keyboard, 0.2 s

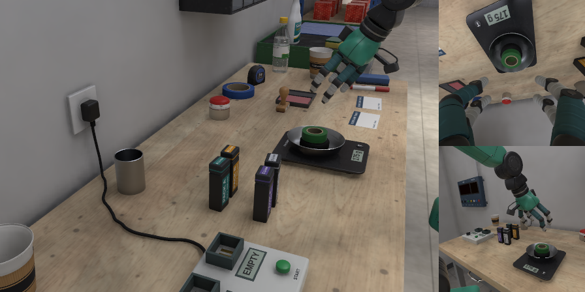R 260 302 919, -38 88 30, -62 -1 -78, 79, tips 18 -47 147, 18 48 147, -18 46 146, -18 -47 146. Camera 484, 1 44 90, 100 -1 0

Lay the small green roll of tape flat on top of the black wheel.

esc
